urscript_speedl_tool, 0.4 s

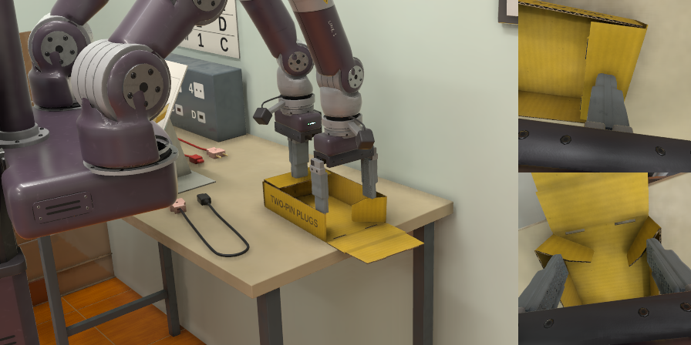R 121 512 1263, 1 100 -1, -87 1 -50, 93. L 45 505 1402, -1 100 2, -50 -2 87, 0. Base. Camera 1374, -2 34 94, 100 7 0

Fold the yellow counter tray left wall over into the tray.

speedl(in_tool([0.001, -0.001, 0.003, 0.00, 0.00, 0.00]), a=5) # right
rq_move(0) # right
speedl(in_tool([0.002, -0.007, 0.030, 0.02, 0.00, -0.02]), a=5) # left
rq_move(255) # left
set_base([0.000, 0.000, 0.000])
